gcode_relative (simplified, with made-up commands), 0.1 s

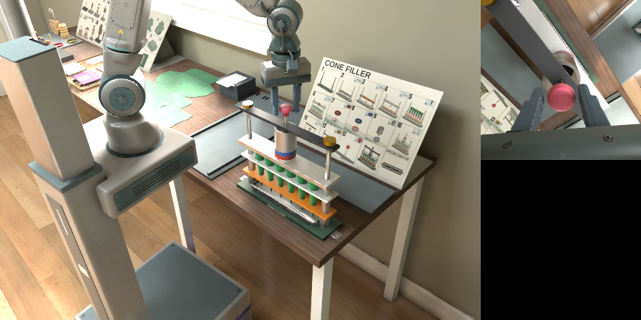R 282 -359 321, 0 0 -100, -78 62 0, 41. Base. Camera -469 -913 832, 59 57 -58, 66 -75 -7

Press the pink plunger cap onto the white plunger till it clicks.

G91 G1 X-0.2 Y1.3 Z15.0
